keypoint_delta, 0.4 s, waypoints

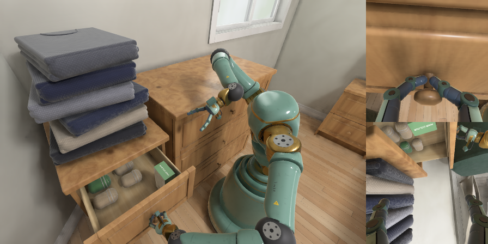R 55 375 473, -79 50 -36, 41 0 -91, 83, tips 0 -50 96, 0 49 97. L -89 663 264, -55 54 64, 76 1 65, 1, tips 0 8 93, 0 -5 94. Camera 762, 2 63 78, 100 -3 0

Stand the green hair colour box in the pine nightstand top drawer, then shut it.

R499500500t500500500i500500500 L489501514499500499505501505t500480487i500531469
